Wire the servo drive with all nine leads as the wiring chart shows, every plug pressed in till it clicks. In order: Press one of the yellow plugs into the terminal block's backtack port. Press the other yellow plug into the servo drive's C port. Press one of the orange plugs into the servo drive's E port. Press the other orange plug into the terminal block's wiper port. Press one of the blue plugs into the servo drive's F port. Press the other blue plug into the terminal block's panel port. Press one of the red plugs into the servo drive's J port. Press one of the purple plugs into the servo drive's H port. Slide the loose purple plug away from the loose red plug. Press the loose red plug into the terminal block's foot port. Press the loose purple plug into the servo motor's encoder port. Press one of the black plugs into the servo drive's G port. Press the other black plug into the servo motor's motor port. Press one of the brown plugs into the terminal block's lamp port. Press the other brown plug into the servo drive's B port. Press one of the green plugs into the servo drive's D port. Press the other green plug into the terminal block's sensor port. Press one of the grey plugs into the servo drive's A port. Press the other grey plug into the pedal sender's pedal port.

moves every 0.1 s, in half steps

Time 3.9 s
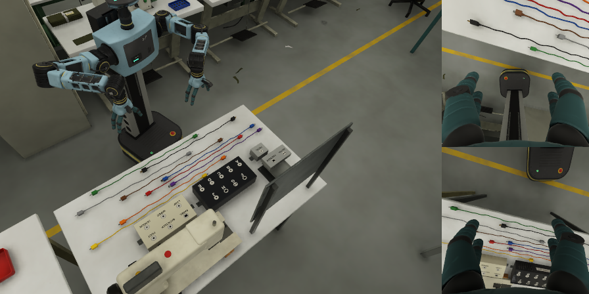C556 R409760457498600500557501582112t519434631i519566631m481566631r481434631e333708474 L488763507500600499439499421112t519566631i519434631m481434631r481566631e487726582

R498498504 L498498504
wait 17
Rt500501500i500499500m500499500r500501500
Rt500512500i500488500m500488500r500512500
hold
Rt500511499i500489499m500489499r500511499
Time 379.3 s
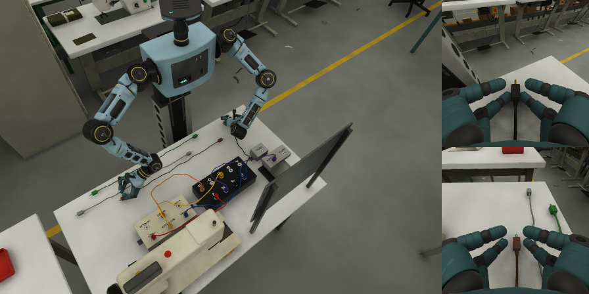C556 R401815387432549446437497577020t519481609i519518608m481521631r481479631e395725414 L537820518488549586599501514024t519520609i519480609m481487629r481514629e574740518

Lm500516493r500484493
hold
Lm500515493
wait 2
L501484503497500501500
L501468503496502500500
L504446500495504502500
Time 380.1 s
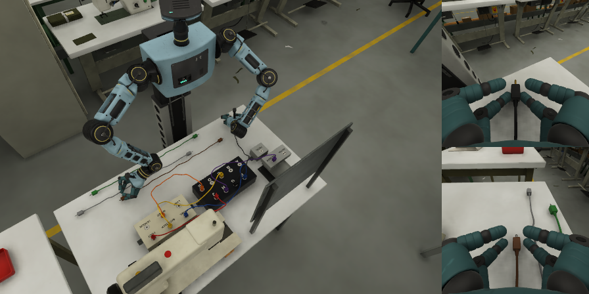C556 R401815387432549446437497577020t519481609i519518608m481521631r481479631e395725414 L537817518488550586599501513024t519520609i519480609m481487629r481514629e575739519

L506430496492504503500
L511420494484508506500
L515420492478512510500
L526422488472516513500
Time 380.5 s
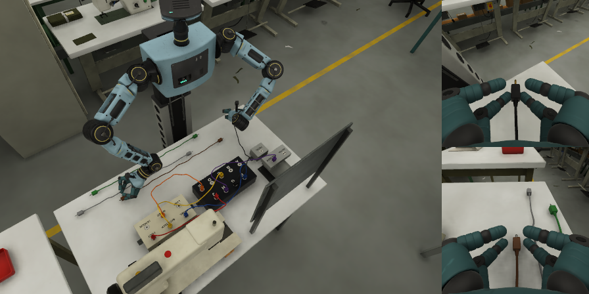C556 R401815387432549446437497577020t519481609i519518608m481521631r481479631e395725414 L539804516490558581600506507024t519520609i519480609m481487629r481514629e581731523

L535426481469518514500
L546430473467520513500
L554432470467520513500
L561436464467520513500
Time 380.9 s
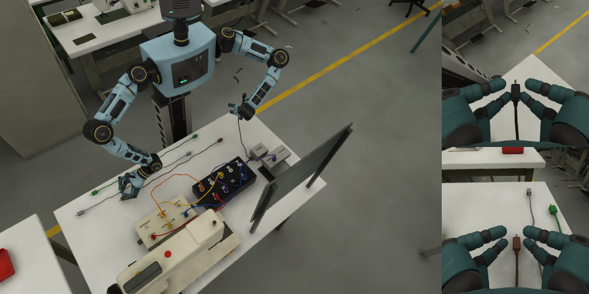C556 R401815387432549446437497577020t519481609i519518608m481521631r481479631e395725414 L545794512493571571599513496024t519520609i519480609m481487629r481514629e587721531

L563438463467520513500
L563442463467520513500
L561442464465518513500
L558444465465518513500
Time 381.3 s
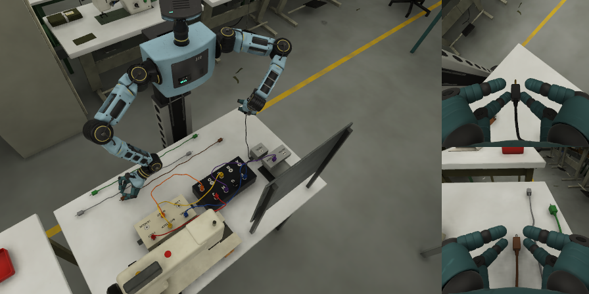C556 R401815387432549446437497577020t519481609i519518608m481521631r481479631e395725414 L557784505494584554596520481024t519520609i519480609m481487629r481514629e589713540

L555446466465518513500
L554446465465520513500
L555446464465520513500
L555444464467520513500
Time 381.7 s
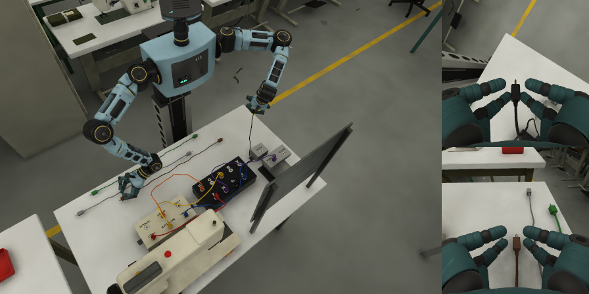C556 R401815387432549446437497577020t519481609i519518608m481521631r481479631e395725414 L566775498492592537592522466024t519520609i519480609m481487629r481514629e590709549

L556444465467518513500
L555446466465518513500
L555450464465518513500
L553456463465520513500
